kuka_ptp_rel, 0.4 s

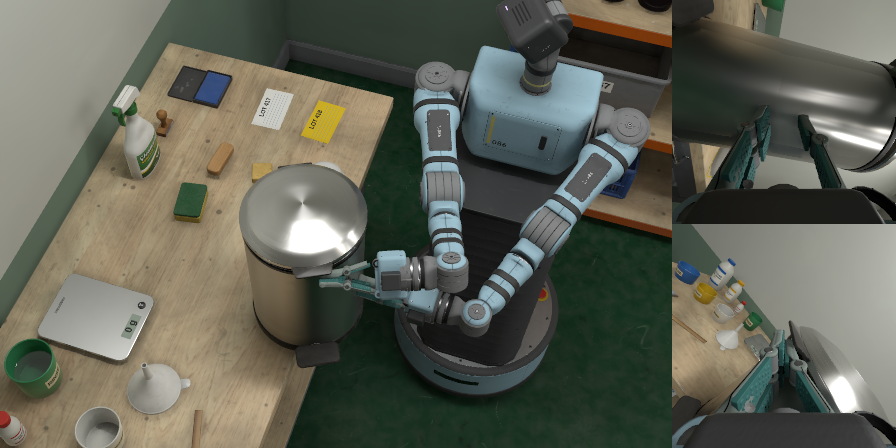R joints 86 -17 28 -87 -90 19, 615 -274 348, 32 -94 -6, -63 -27 73, 0. L joints 72 -23 13 85 -70 9, 518 -223 186, -3 -100 0, 22 -1 97, 36. Torso joints 318. Camera 1411 7 1823, -52 -17 -84, -31 95 0

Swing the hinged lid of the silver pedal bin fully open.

R: PTP_REL {A1 3.68, A2 0.96, A3 9.45, A4 2.21, A5 0.40, A6 -13.09}
R: GRIP(0.1)
L: PTP_REL {A1 -0.08, A2 -0.04, A3 0.19, A4 -0.10, A5 0.00, A6 0.11}
